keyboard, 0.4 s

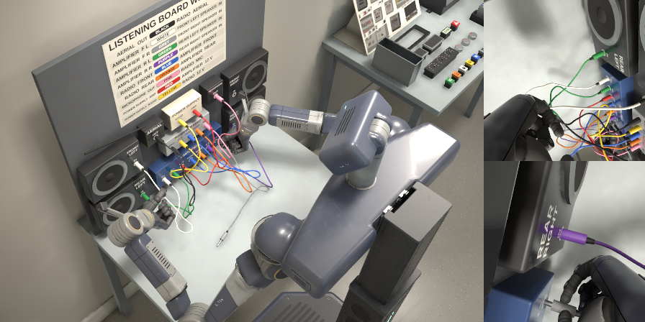R -48 1472 1221, -84 52 -18, 43 82 39, 1, tips 15 35 106, 20 57 109, 7 45 62, -10 43 56, -22 42 51. L -190 1283 877, 47 5 88, 7 -100 2, 13, tips 17 -27 106, 17 -67 108, 6 -44 74, -10 -40 66, -22 -39 60. Base. Camera 1571, 2 79 62, 100 -2 0

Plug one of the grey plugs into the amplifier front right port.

R> a7 r1 w8 x1 thumb 0 3 -2 index 1 -3 -2
